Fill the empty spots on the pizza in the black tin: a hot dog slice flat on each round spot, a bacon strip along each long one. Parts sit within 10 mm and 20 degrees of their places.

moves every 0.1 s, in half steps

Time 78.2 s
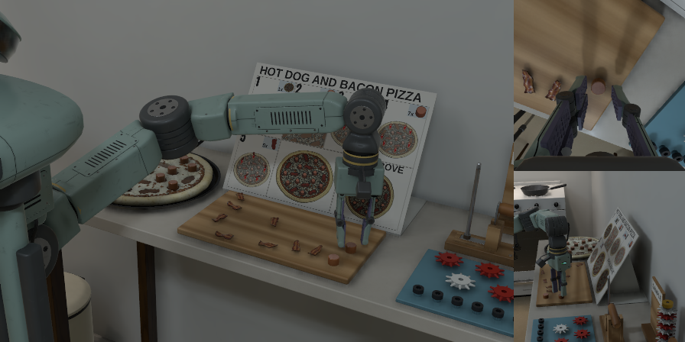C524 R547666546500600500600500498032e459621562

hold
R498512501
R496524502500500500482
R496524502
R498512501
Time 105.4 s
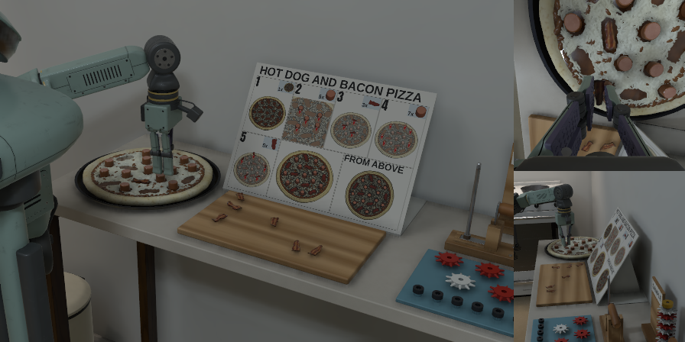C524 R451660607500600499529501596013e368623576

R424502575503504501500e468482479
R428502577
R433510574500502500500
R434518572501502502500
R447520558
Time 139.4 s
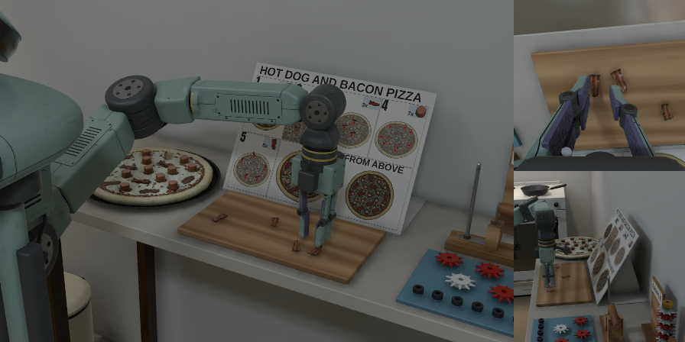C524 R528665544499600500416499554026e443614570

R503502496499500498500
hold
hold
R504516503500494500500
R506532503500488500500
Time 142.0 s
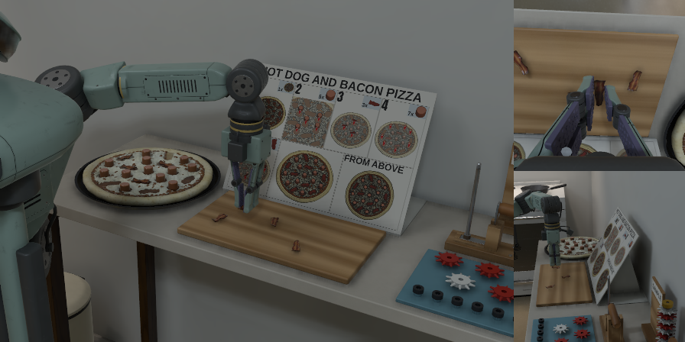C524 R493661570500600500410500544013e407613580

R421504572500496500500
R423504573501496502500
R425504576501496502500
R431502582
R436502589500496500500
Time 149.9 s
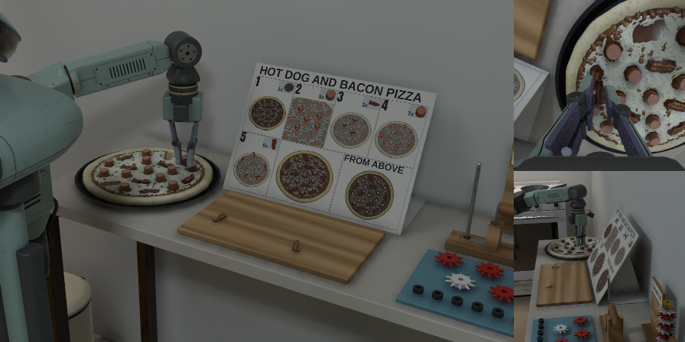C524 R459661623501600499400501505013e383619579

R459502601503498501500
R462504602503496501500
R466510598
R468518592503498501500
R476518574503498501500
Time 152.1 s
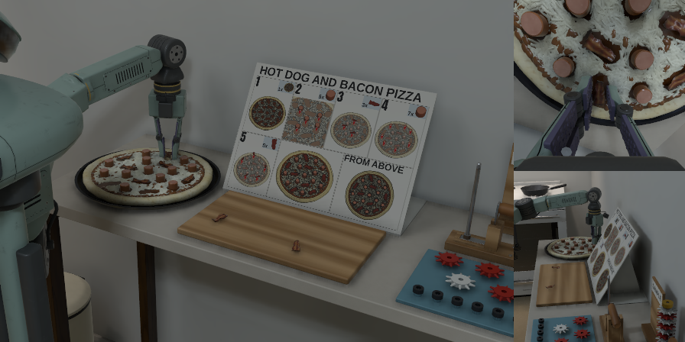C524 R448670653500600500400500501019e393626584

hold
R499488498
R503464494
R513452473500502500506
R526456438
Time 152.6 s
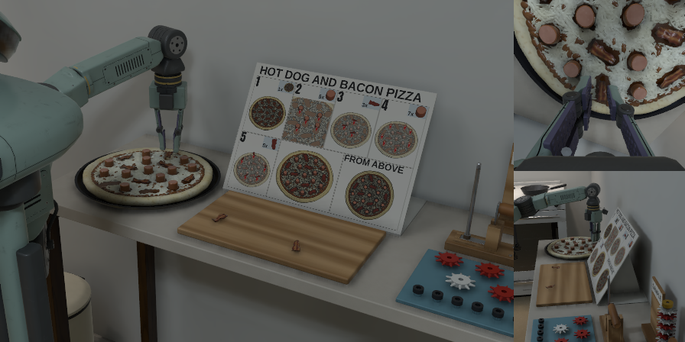C524 R449663649500600500400500502021e393623583

R535472413500502500500
R541484403500502500500
R546494400
R549498401497504499500
R550498403
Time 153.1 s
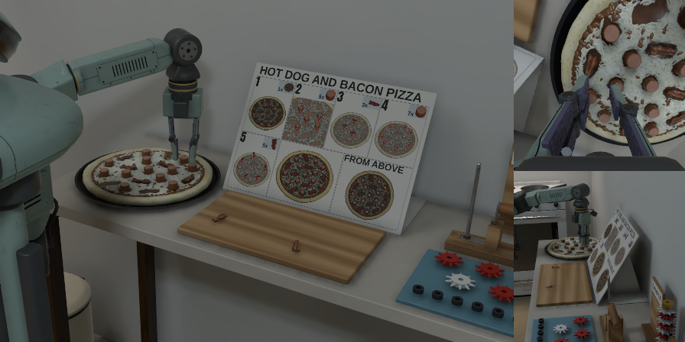C524 R461660624500600501400500505026e384618580

R549498406
R552498406498502501500
R554500410
R560500409499504498500
R562500412e534496504
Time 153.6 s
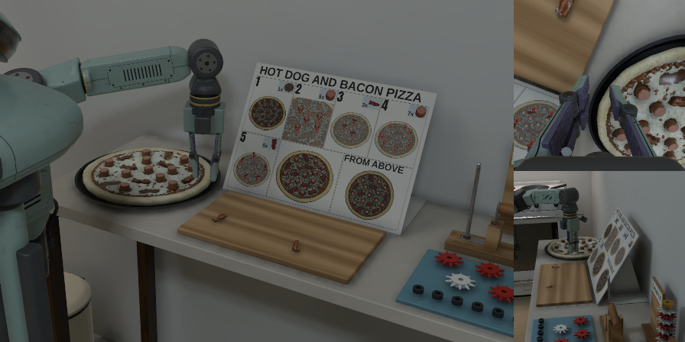C524 R475660600500600501400500507026e387615579

R566498412
R569500413498502501500
R568502416498504501500
R569504418
R569502418499502498500
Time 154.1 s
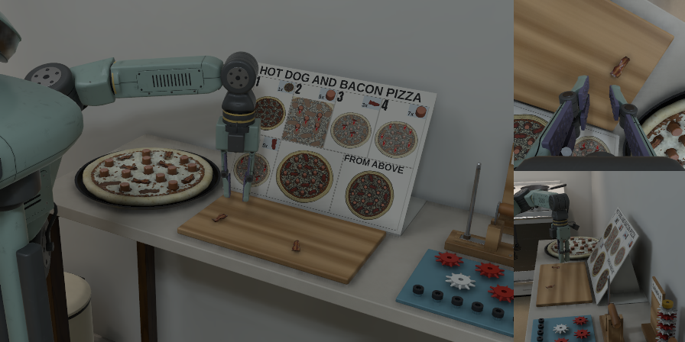C524 R491660580500600500400500509026e402612579

R566500419499502498500e566498496
R568500419499504498500e576520502
R572502418e586524499
R577510420500502500500
R575516428500502500500
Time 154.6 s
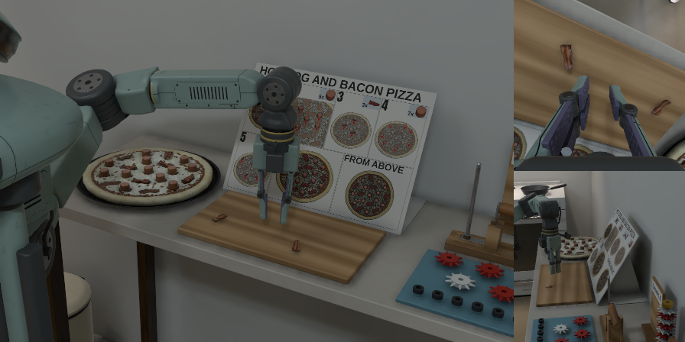C524 R512661556500600500401500511026e423614578

R566522437
R549524456499502498500
R531518472
R512508489
hold
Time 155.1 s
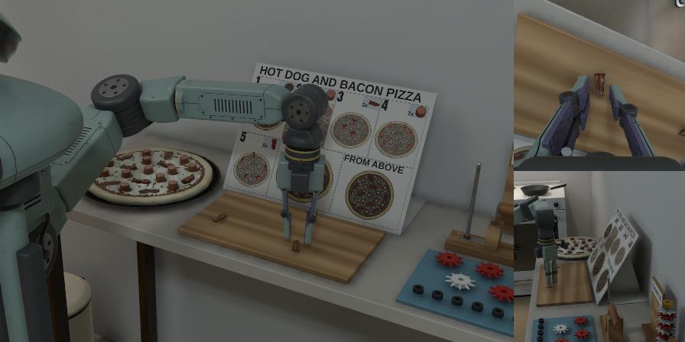C524 R521665548500600500401500512026e435615574

hold
hold
R497514499
R497528499
R497528499
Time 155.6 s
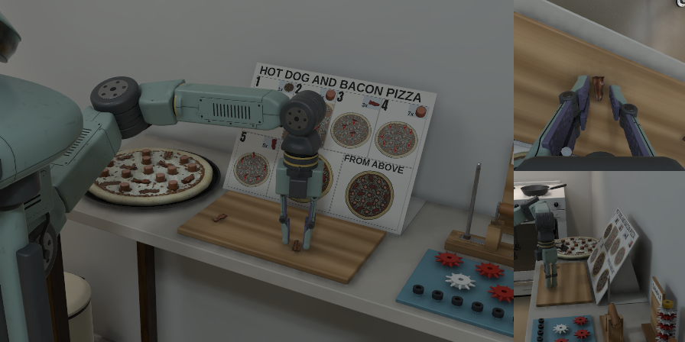C524 R520669548500600500401500512026e435617575

R500516500500500500483
R500506500
R500504500
hold
hold
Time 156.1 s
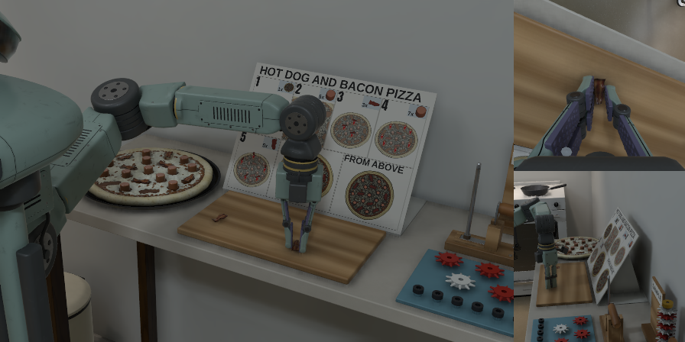C524 R520671548500600500401500512014e435617575

R498476501500504500500
R491454505500510500500
R463450524500520500500
R433462549500530500500
R417478560500536500500e414512530
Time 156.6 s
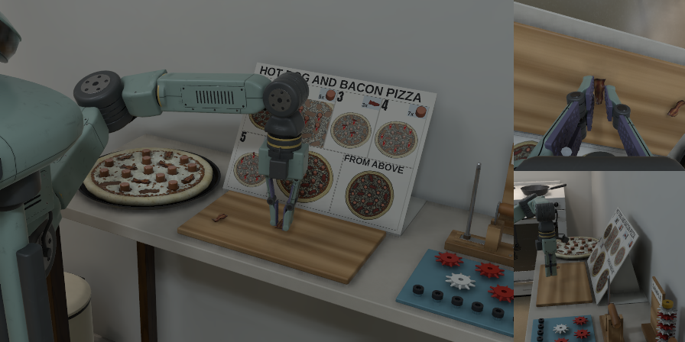C524 R511661555501600500404501529013e426614577

R415492561498538501500
R415498561499538503500
R411500563501538502500
R412502561501538502500
R409506560501538502500
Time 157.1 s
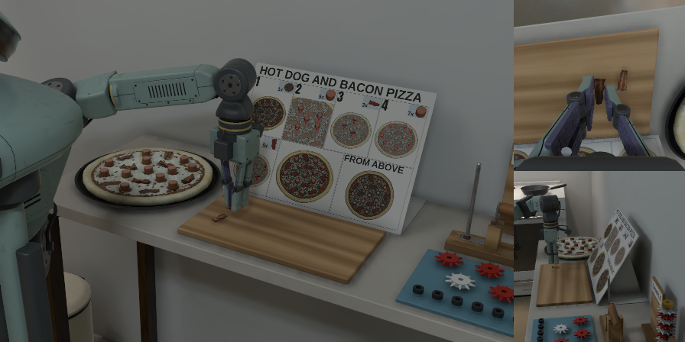C524 R488661571501600500420501560013e403620583

R410504562501538502500e406504494
R409500567500538500500e405502487
R412498565498538501500e413496481
R411500563499538503500e417492476
R411500563501538502500
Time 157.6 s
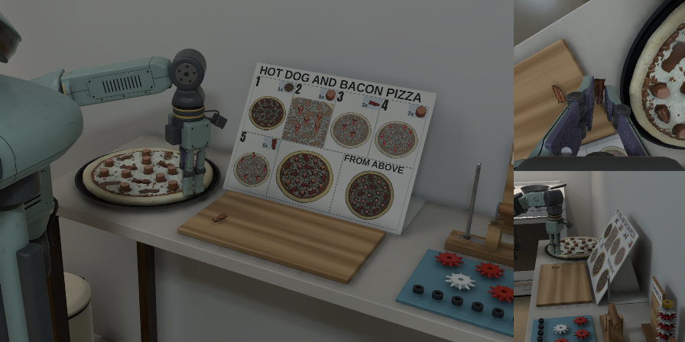C524 R466661586501600499442501582013e379621579

R413502562501538502500e428502475
R414510564500538500500e433500472
R422514558501536502500e441506475
R432516547502530499500e451504476
R450514534501522502500e465490478
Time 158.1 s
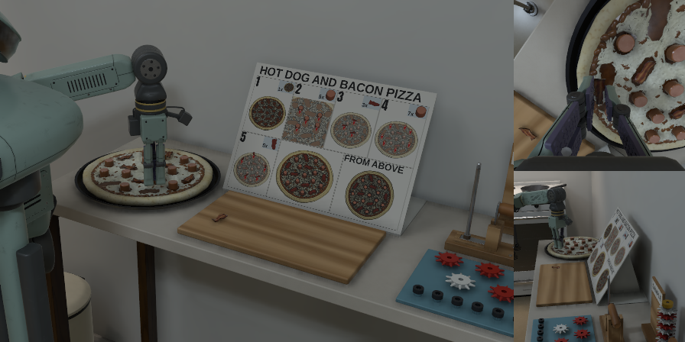C524 R444664602501600499473501596013e362623573

R473508517501512502500e481488485
hold
hold
hold
R502514499
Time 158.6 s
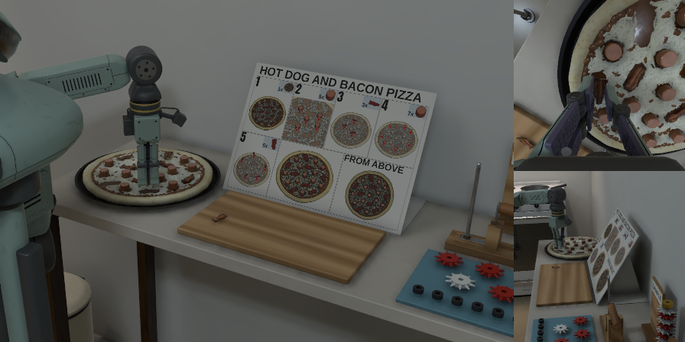C524 R442665603500600500476500597013e360621571

R502528499
R502530499
R502518499
R499508498
R500504500
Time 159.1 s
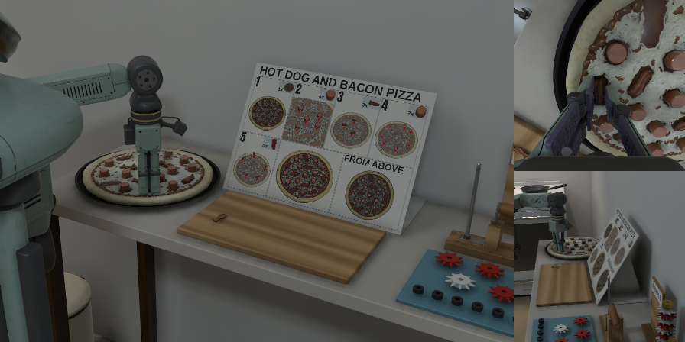C524 R442670603500600500476500597013e359624571

hold
hold
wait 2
R500502500500500500514
R500502500500500500507
hold
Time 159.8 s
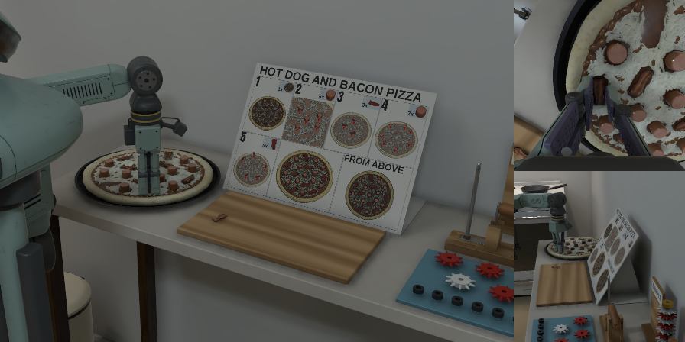C524 R442670603500600500476500597019e359624571

hold
R502488499500498500500
R504462495500494500500
R518450483500488500506
R546456464500476500500
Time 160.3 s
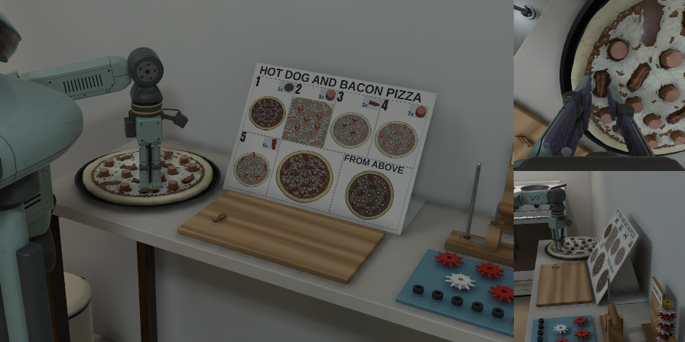C524 R444664602500600500472500596022e360620571

R574474447500466500500
R590488443500462500500
R594498443500462500500
R591504442500462500500e576496527
R591508440499462498500e578504527
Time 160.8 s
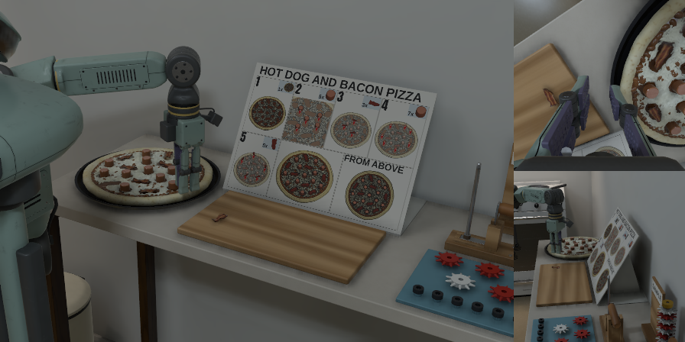C524 R466661587500600500442499582027e378613575

R587516442499464498500e574500519
R575520449499466498500e569512520
R555520459500474500500e553522519
R532518476499482498500e532518513
R514508488
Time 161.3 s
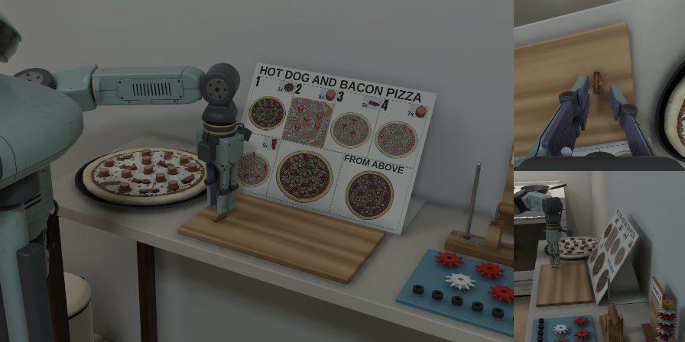C524 R483665575500600500423500564027e393615580

hold
hold
R500500500500500500500
R500506500
R497520499
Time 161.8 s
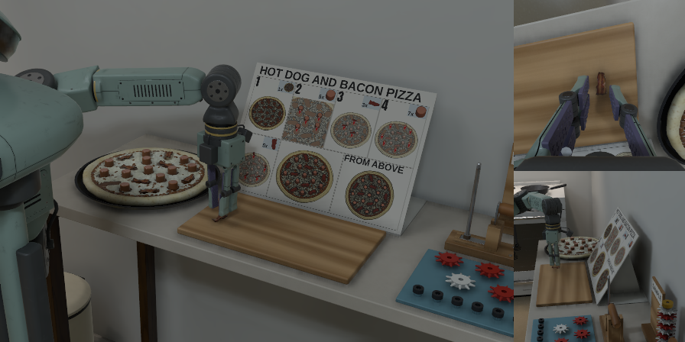C524 R483666575500600500423500563027e393615580

R496528497
R496522497
R499512498500500500483
R500506500
R500504500
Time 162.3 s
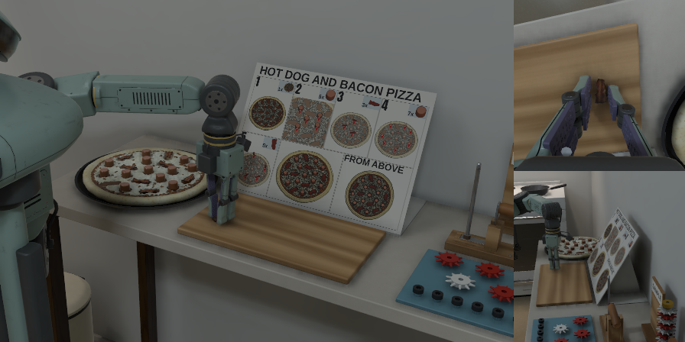C524 R482670575500600500422500563022e393617581

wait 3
R500502500500500500496
R500502500500500500505
hold
hold
R496476502500502500500
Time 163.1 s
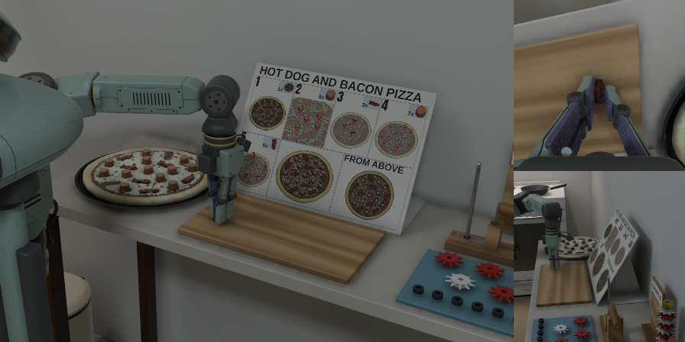C524 R482670575500600500423500563013e393617581

R488452507500506500500
R459446524500512500500
R430462542500520500500
R411478554500524500500
R407490554501524502500
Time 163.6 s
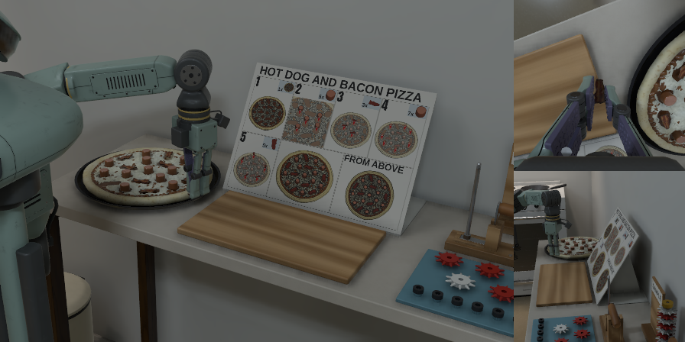C524 R467660584501600500433501574013e381616578

R404498554501524502500
R406502553501524502500
R406504553498524501500e429518472
R405504555498524501500e431504464
R406504557501524502500e436508466
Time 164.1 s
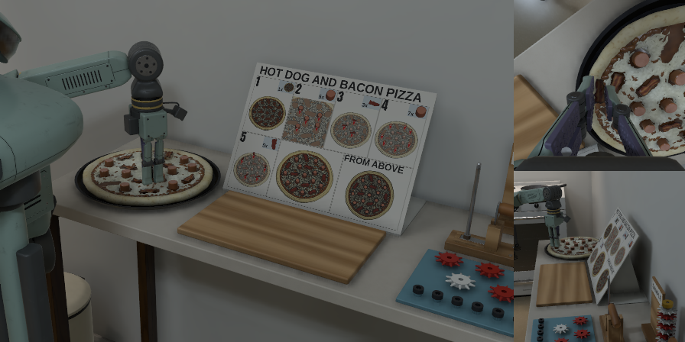C524 R442661598501600499451501587013e360621571

R408504556501524502500e444498464
R409512555501524502500e448496462
R415516552501522502500e456506469
R433520540500518500500
R452518528500512500500
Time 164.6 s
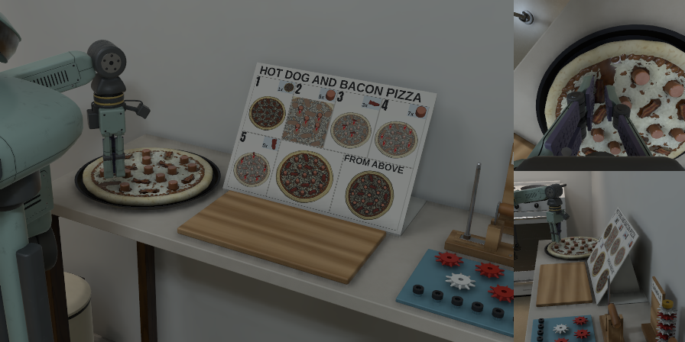C524 R421664611501600499469501595013e348624563

R474512514503508501500
hold
hold
hold
R503512501
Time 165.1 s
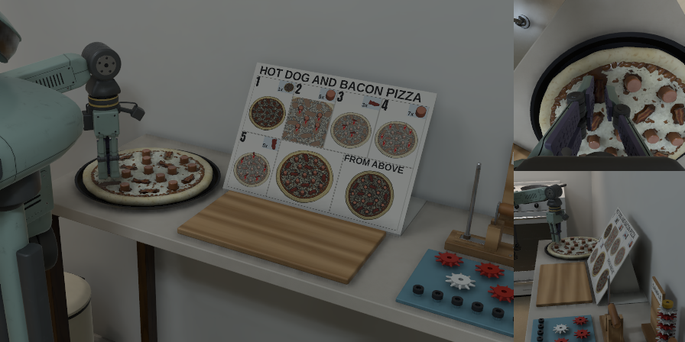C524 R419665612500600500471500596013e346625562

R502524499
R502524499
R499516498
hold
hold
hold
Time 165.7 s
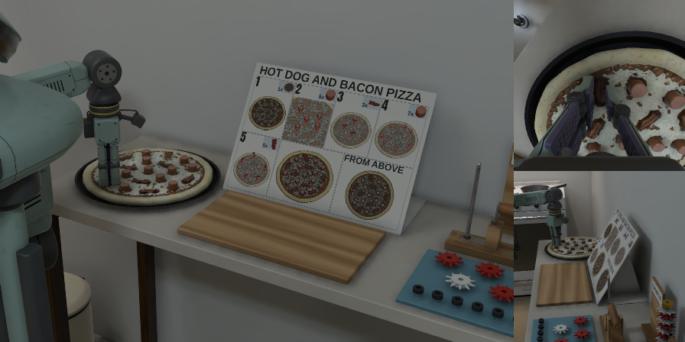C524 R419670612500600500471500596013e345627563

R500502500
hold
R500502500500500500514
R500502500498500501507
hold
hold
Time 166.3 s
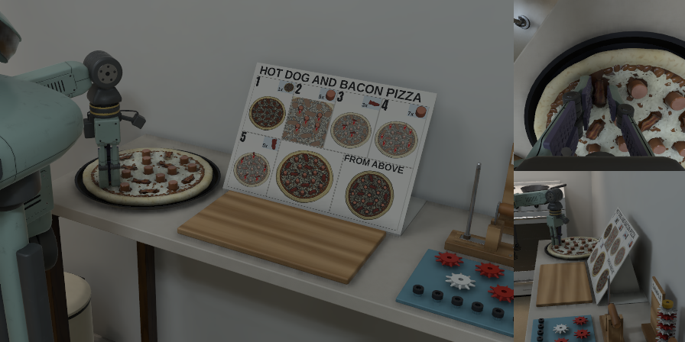C524 R419670612500600499471501596020e346627563

R500488500
R501466502
R505442504502500499540
R510424506500500500540
R518416513500500500540
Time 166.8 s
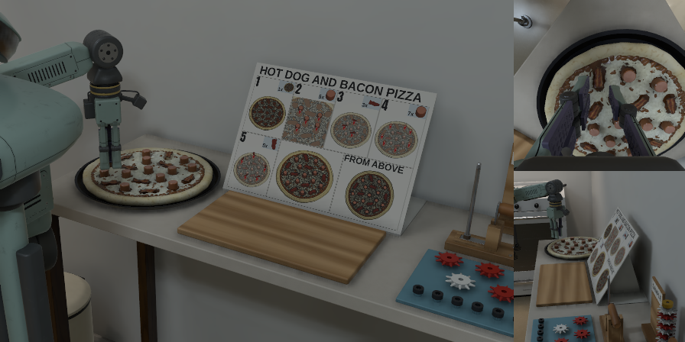C524 R420657613500600500471500596029e348622563

R532412521500500500540
R546420527500500500540
R558432532500500500540
R567448537500500500540
R574460545501500502540
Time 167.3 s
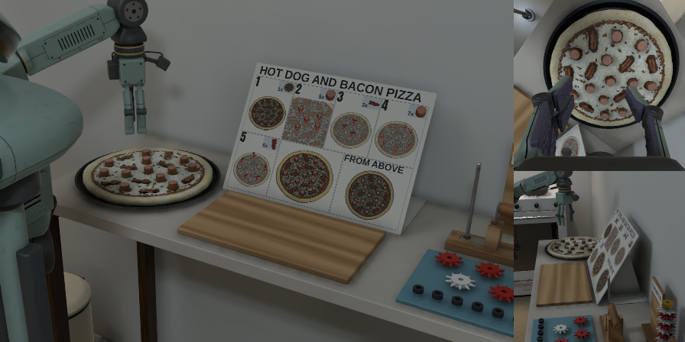C524 R434638621501600499471501596073e365611569

R570472542503500501540
R556486533502500499540
R535496522502500499534
hold
hold
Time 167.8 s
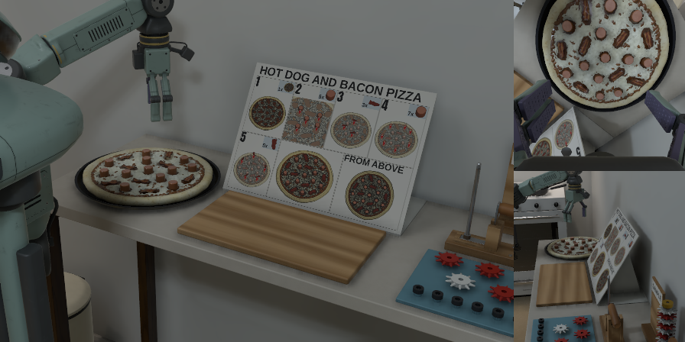C524 R445636627500600499471501596112e380609574

hold
hold
hold
hold
hold
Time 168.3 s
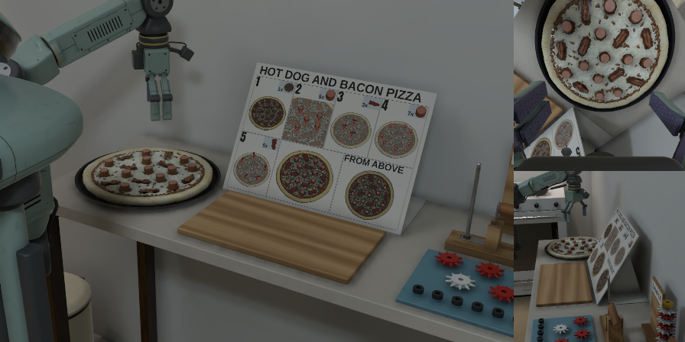C524 R444636627500600500471500596120e380609574

hold
hold
hold
hold
hold
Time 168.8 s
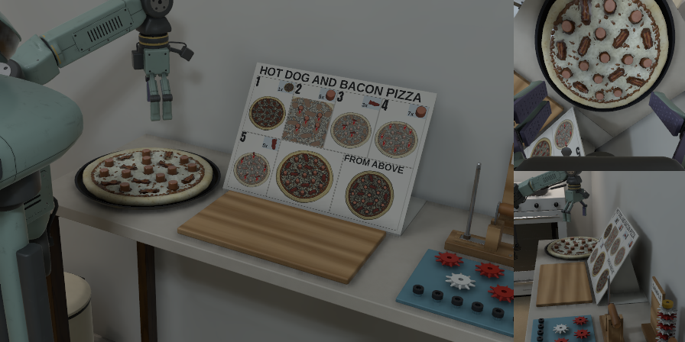C524 R444636627500600500471500596120e380609574

done
